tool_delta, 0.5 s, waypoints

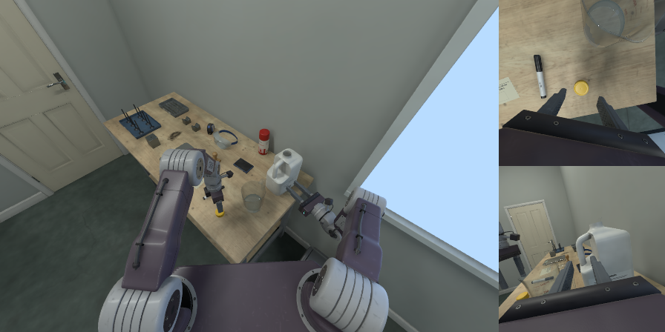R 203 763 523, -59 0 81, 81 0 59, 39. L -151 831 470, -1 100 0, 36 0 -93, 70. Camera 938, 0 76 65, 100 0 0

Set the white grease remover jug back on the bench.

done
